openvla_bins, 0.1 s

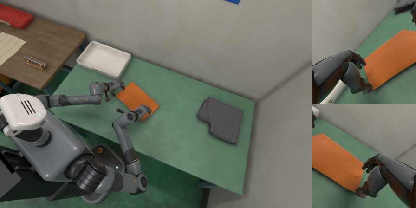R -98 66 1161, 4 32 95, 71 -67 20, 61, tips 17 8 124, 27 85 124, 6 85 125, -16 85 121. L -270 -92 1224, 4 33 94, -70 68 -21, 60, tips 17 -8 123, 27 -85 125, 6 -85 125, -16 -85 121. Base. Camera 1162, 8 -44 -90

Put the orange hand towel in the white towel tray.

128 125 126 123 123 129 160 128 128 128 128 128 128 128 128 128 128 128 128 130 127 125 122 124 130 160 128 128 128 128 128 128 128 128 128 128 128 128 128 128 128
